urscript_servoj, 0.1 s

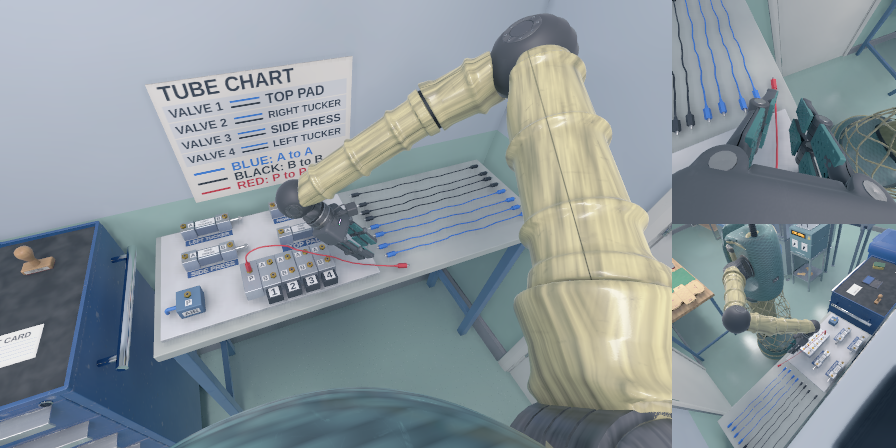R joints 108 30 46 112 -85 -96 22, 598 -254 119, -23 -66 -72, -82 53 -23, 28. Torso joints 766. Base. Head -18 47. Camera 126 -25 764, 65 -21 -73, -31 -95 0
servoj([1.8792, 0.5227, 0.7955, 1.9596, -1.4783, -1.6775, 0.3889])
rq_move(192)
set_torso([0.766])
set_base([0.000, 0.000, 0.0000])
set_head([-0.3139, 0.8204])

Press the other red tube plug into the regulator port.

servoj([1.8780, 0.4589, 0.6600, 1.9154, -1.4909, -1.7019, 0.1912])
set_torso([0.764])
